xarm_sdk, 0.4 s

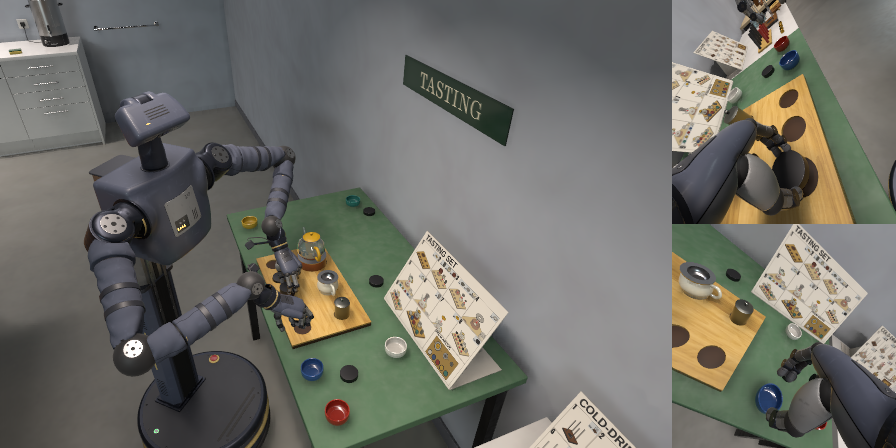R 502 -66 174, 0 0 -100, 77 64 0, 44, tips 15 17 124, 24 76 125, 6 76 125, -10 40 66, -21 39 59. L 341 187 62, 0 -1 -100, -86 51 0, 48, tips 15 -14 124, 24 -76 126, 6 -77 125, -10 -42 56, -22 -41 51. Base. Camera 994 -901 1186, -32 76 -56, 92 39 0
right.set_servo_cartesian([502.3, -66.4, 174.2, 180.0, -0.1, 130.0])
right.set_gripper_position(390)
right.move_thumb(15.2, 17.2, 124.4)
right.move_index(23.8, 76.1, 125.5)
right.move_middle(6.3, 76.3, 124.9)
right.move_ring(-9.6, 39.9, 65.8)
right.move_little(-21.4, 39.0, 59.3)
left.set_servo_cartesian([341.4, 187.2, 62.2, -179.8, -0.2, -120.6])
left.set_gripper_position(426)
left.move_thumb(15.0, -13.5, 124.3)
left.move_index(23.9, -76.1, 125.5)
left.move_middle(5.9, -77.2, 125.5)
left.move_ring(-10.0, -42.4, 56.1)
left.move_little(-21.8, -41.5, 51.0)
base.move(0.0, 0.0, 0.0)

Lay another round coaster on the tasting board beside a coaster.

right.set_servo_cartesian([502.5, -66.4, 174.2, 180.0, -0.1, 130.0])
right.move_thumb(15.3, 17.3, 124.4)
right.move_index(23.7, 75.9, 125.5)
right.move_middle(6.3, 76.4, 124.9)
right.move_ring(-9.7, 40.0, 65.7)
right.move_little(-21.3, 39.0, 59.3)
left.set_servo_cartesian([337.8, 186.4, 51.8, -179.9, -0.3, -120.6])
left.set_gripper_position(298)
left.move_thumb(16.1, -32.6, 121.3)
left.move_index(22.6, -65.9, 124.1)
left.move_middle(5.9, -67.1, 123.2)
left.move_ring(-10.5, -41.9, 56.6)
left.move_little(-21.4, -41.6, 51.4)
base.move(-0.2, 0.0, 0.0)
